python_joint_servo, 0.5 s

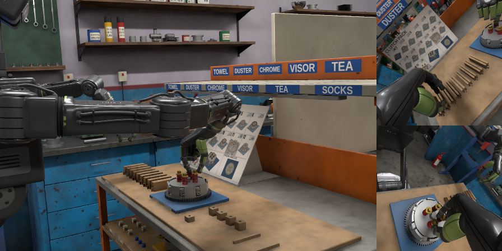R joints 85 15 -83 48 120 -94 -93, 534 -63 110, -1 1 -100, -61 79 2, 8, tips 15 31 124, 15 63 126, 6 44 74, -10 40 66, -21 39 60. L joints 95 76 -87 122 76 -65 35, 448 284 171, -2 -1 -100, -97 25 2, 21, tips 15 -29 125, 24 -65 126, 6 -64 125, -10 -41 66, -21 -39 59. Torso joints 431. Base. Camera -30 -1052 398, 48 87 -14, 87 -49 -5
right.servo_j([1.479, 0.258, -1.441, 0.830, 2.093, -1.640, -1.631])
right.gripper.move(0.008)
right.move_thumb(0.015, 0.031, 0.124)
right.move_index(0.015, 0.063, 0.126)
right.move_middle(0.006, 0.044, 0.074)
right.move_ring(-0.010, 0.040, 0.066)
right.move_little(-0.021, 0.039, 0.060)
left.servo_j([1.658, 1.325, -1.524, 2.129, 1.319, -1.133, 0.619])
left.gripper.move(0.021)
left.move_thumb(0.015, -0.029, 0.125)
left.move_index(0.024, -0.065, 0.126)
left.move_middle(0.006, -0.064, 0.125)
left.move_ring(-0.010, -0.041, 0.066)
left.move_little(-0.021, -0.039, 0.059)
torso.move(0.431)
base.move(0.000, 0.000, 0.000)

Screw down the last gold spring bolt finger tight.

right.servo_j([1.494, 0.236, -1.465, 0.794, 2.100, -1.664, -1.683])
right.move_thumb(0.015, 0.030, 0.124)
right.move_little(-0.021, 0.039, 0.059)
left.servo_j([1.659, 1.324, -1.524, 2.129, 1.320, -1.134, 0.619])
left.move_index(0.024, -0.064, 0.126)
